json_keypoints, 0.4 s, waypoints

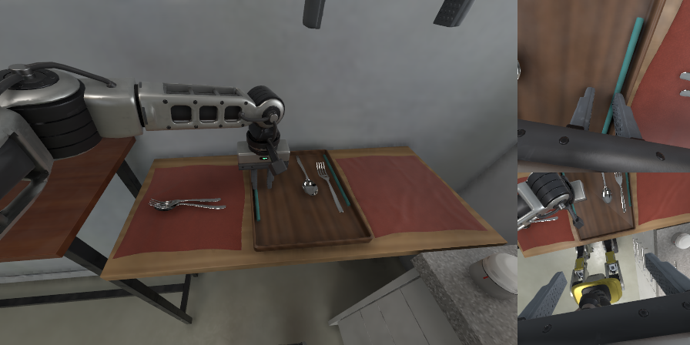R 317 -129 381, 0 0 -100, 0 -100 0, 110. L 451 -45 24, 0 0 -100, 1 100 0, 26. Base. Head -5 45. Camera 121 -7 396, 70 -6 -71, -9 -100 0
{"right": {"points": [316.5, -129.0, 500.8, 316.6, -63.8, 380.9, 316.5, -193.8, 380.7]}, "left": {"points": [451.4, -45.2, 144.3, 451.5, -21.5, 24.4, 451.2, -68.0, 24.2]}, "base": [0.0, 0.0, 0.000], "head": [-0.088, 0.785]}

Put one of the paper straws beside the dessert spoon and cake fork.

{"left": {"points": [451.2, -47.3, 142.1, 451.3, -23.5, 22.2, 451.0, -70.0, 22.0]}, "base": [-0.1, 0.1, 0.000]}
